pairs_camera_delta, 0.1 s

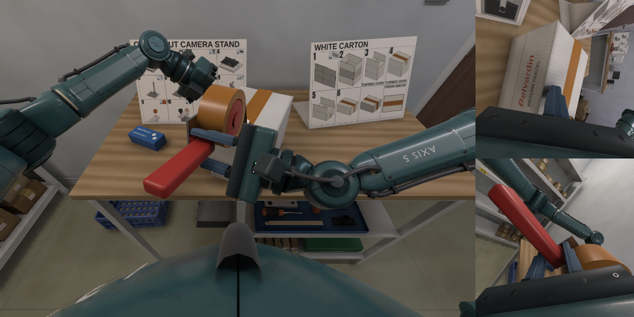R -67 -21 327, -92 -29 26, 23 -95 -22, 32. L -31 -157 548, 75 39 53, 65 -27 -71, 0. Base. Head 0 48. Camera 1356, 0 -67 -74

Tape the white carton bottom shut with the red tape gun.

R: position x=+1 y=+0 z=+2 rotation rx=-2.7 ry=-0.4 rz=+0.6 grip=-32 | L: position x=+0 y=+4 z=+3 rotation rx=-0.4 ry=-0.2 rz=+0.5 | base forward=+0 left=+0 turn_left=+0.0
